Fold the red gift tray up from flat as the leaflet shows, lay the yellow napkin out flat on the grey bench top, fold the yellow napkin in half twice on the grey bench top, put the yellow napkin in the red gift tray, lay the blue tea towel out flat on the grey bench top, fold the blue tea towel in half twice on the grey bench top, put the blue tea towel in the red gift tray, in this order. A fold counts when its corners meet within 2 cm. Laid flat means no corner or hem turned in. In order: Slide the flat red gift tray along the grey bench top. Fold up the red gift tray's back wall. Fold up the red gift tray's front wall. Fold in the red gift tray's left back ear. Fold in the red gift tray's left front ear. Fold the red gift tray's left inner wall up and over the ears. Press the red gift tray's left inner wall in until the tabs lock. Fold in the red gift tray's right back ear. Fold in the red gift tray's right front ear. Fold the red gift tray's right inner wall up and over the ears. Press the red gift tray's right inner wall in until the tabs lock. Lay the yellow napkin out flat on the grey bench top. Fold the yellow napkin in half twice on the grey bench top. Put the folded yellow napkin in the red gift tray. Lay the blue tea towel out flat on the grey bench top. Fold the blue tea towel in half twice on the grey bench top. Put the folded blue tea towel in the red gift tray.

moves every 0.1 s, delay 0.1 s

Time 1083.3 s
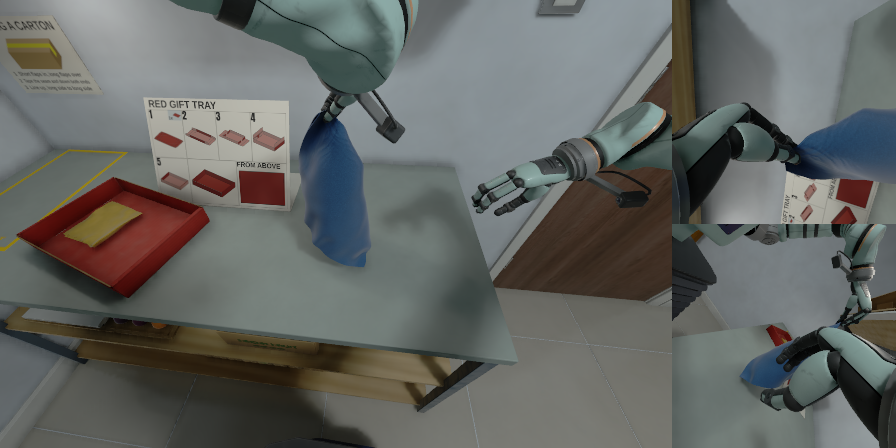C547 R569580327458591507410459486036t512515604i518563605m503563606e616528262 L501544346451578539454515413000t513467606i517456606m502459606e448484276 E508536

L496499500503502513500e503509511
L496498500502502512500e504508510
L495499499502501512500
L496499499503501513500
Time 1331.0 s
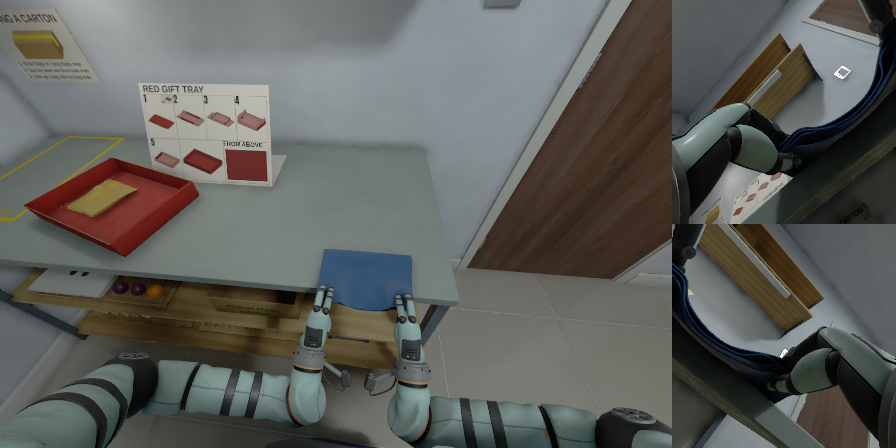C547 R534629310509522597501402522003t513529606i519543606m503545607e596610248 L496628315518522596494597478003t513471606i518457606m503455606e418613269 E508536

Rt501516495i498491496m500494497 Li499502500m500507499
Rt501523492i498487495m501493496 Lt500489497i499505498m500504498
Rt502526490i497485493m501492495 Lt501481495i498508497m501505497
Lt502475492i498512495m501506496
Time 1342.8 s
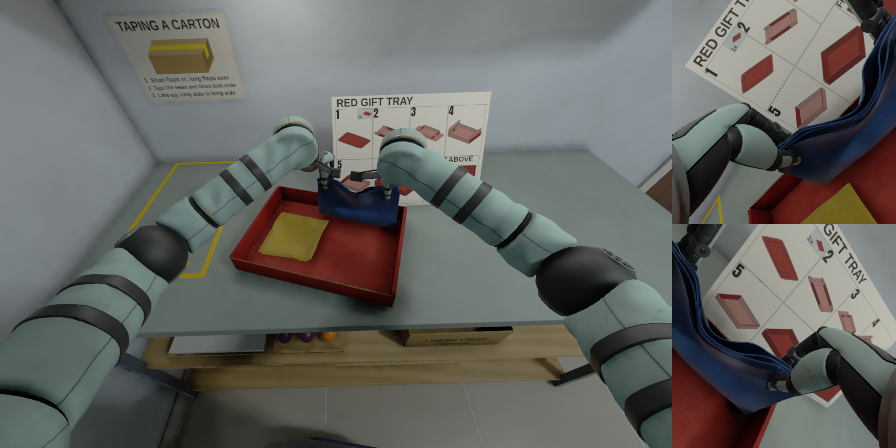C547 R531603365503600507522493597001t513530606i520542606m502544606e577572286 L496603376501600507466507406000t514470606i520457606m503456607e433575302 E508536

R497500484 L496500485502500499500
R497501485501500500500 L497500485
R496501485501500500500e505504497 L497502486501500500500
R497503486502500499500 L497504486502500499500
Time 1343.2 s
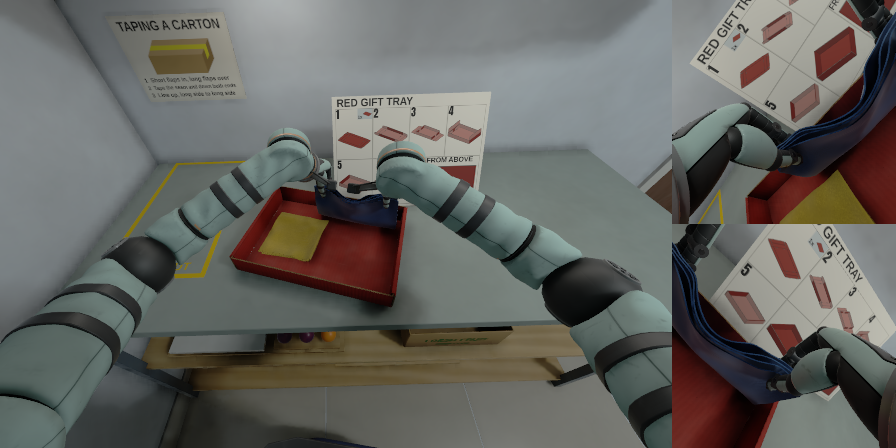C547 R530604359503599509522490597001t513530606i520542606m502544606e580576284 L494603371502600509466509406000t514470606i520457606m503456607e428579300 E508536

R497505486504500499500 L497505486503500498500
R497506486504500499500 L496505486504500498500
R497506486504500499500 L496506485504500499500
R496506486504500499500 L496506486504500499500
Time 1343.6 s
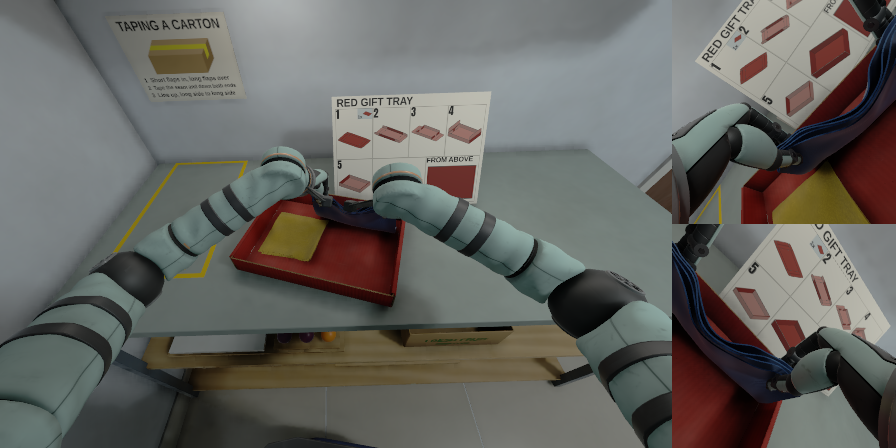C547 R528607353505599516521483596001t513530606i520542606m502544606e583580281 L492607364505599515467516407000t514470606i520457606m503456607e421585295 E508536

R497507487504500499500 L497505488504500499500
R498504492 L499503492
hold
hold
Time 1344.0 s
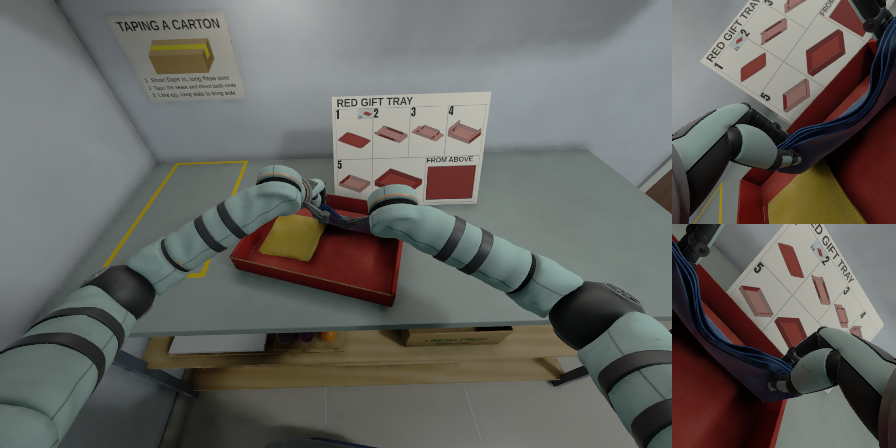C547 R527609350506598520521480596001t513530606i520542606m502544606e584583280 L492609362506598519467520408000t514470606i520457606m503456607e418587293 E508536

hold
hold
hold
R499503494503500500500 L498503495503500499500
R498508491505500499500 L497508491505500498500
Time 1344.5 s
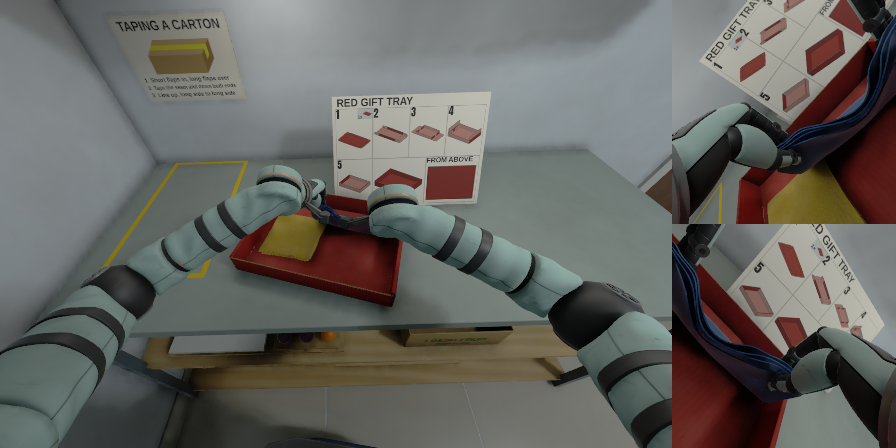C547 R527610350506598520521479595001t513530606i520542606m502544606e584584279 L492609361506598519467520408000t514470606i520457606m503456607e417588292 E508536

R498509489505500499500 L498509489505500498500
R498509489505500499500 L498508489505500498500
R499509490505500499500 L497509490505500498500
R498509490505500499500e502506495 L497510490505500499500
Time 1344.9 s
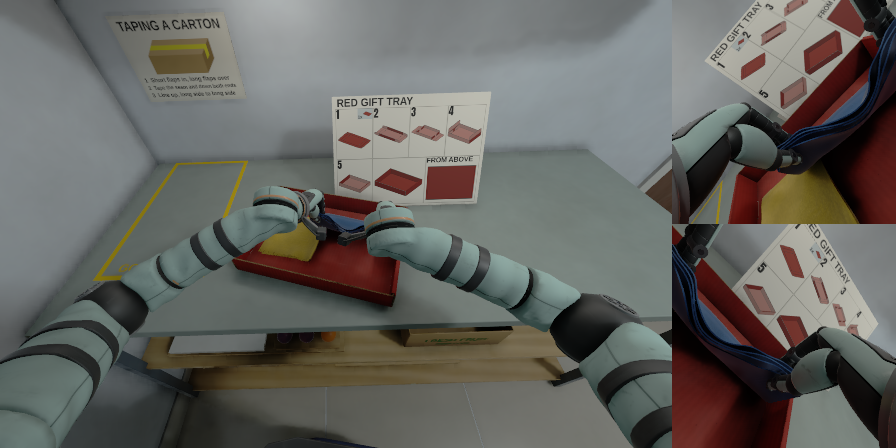C547 R526614346508596528521471594001t513530606i520542606m502544606e585588276 L490614357509596527468528410000t514470606i520457606m503456607e414593287 E508536

R498510490505500499500 L498511490505500499500
R498511490506500498500 L498512490505500498500
R498512490506500498500 L499513491506500498500
R498513491505500499500 L499512491505500498500
